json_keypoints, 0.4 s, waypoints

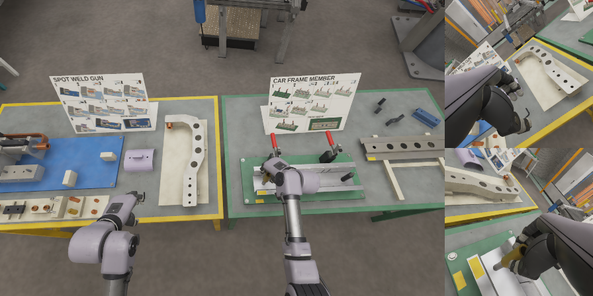R 501 -187 149, 2 0 -100, 84 54 2, 19, tips 15 28 124, 22 62 126, 5 62 126, -12 42 57, -28 39 52. L 341 281 262, 0 0 -100, -100 0 0, 44, tips 15 -17 124, 23 -76 125, 5 -76 125, -11 -40 66, -27 -37 59. Base. Head 0 64. Camera 222 0 985, 44 0 -90, 0 -100 0
{"right": {"points": [498.6, -187.9, 269.4, 484.8, -197.9, 149.1, 517.4, -176.7, 149.8], "thumb": [14.8, 28.2, 124.2], "index": [21.8, 62.5, 125.5], "middle": [5.0, 61.8, 125.6], "ring": [-11.6, 41.8, 57.5], "little": [-27.5, 39.3, 52.0]}, "left": {"points": [340.7, 281.4, 382.1, 309.1, 281.0, 262.0, 372.8, 280.8, 262.2], "thumb": [14.7, -17.4, 124.4], "index": [23.1, -76.3, 125.5], "middle": [5.0, -75.9, 125.0], "ring": [-11.3, -40.2, 65.8], "little": [-27.0, -37.4, 59.4]}, "base": [0.0, 0.0, 0.000], "head": [-0.001, 1.116]}

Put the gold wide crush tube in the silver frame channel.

{"right": {"points": [499.1, -187.8, 258.5, 491.3, -193.8, 138.3, 511.5, -180.7, 138.8], "thumb": [15.8, 35.2, 122.3], "index": [21.9, 58.1, 124.3], "middle": [5.0, 58.9, 124.9], "ring": [-11.5, 41.8, 57.4], "little": [-27.1, 38.6, 52.6]}, "left": {"points": [340.8, 281.4, 382.1, 309.2, 281.0, 262.1, 373.0, 280.8, 262.2], "thumb": [14.8, -17.1, 124.7], "middle": [5.0, -75.7, 124.9], "ring": [-11.4, -40.2, 65.9], "little": [-27.3, -37.6, 59.2]}, "base": [0.2, -0.3, 0.000], "head": [0.002, 1.116]}
